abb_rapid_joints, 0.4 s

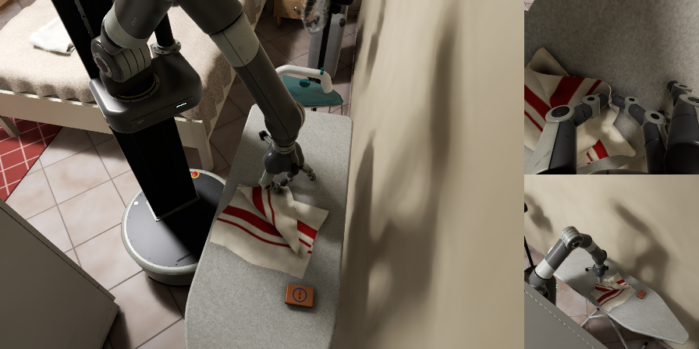R joints -19 37 15 117 -27 33 -51, 463 250 901, 0 0 -100, 0 100 0, 4, tips 0 -18 173, 30 100 174, 0 9 175, -30 98 175. Torso joints 831. Camera 934 -117 1763, -50 32 -81, 54 84 0
MoveAbsJ [-19.1,36.5,14.7,116.9,-26.7,33.3,-51.4], vmax, fine, tool0;
g_MoveTo 3.7;
Set_thumb [0.0,-17.6,173.1];
Set_index [30.3,100.0,173.9];
Set_middle [0.0,9.4,174.6];
Set_ring [-30.3,98.3,175.3];
Set_torso [831.0];

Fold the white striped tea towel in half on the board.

MoveAbsJ [-18.7,36.5,14.7,117.2,-26.7,33.0,-51.7], vmax, fine, tool0;
g_MoveTo 0.0;
Set_thumb [0.0,-12.0,172.9];
Set_index [30.3,95.0,175.9];
Set_middle [0.0,2.0,173.4];
Set_ring [-30.3,94.8,176.2];
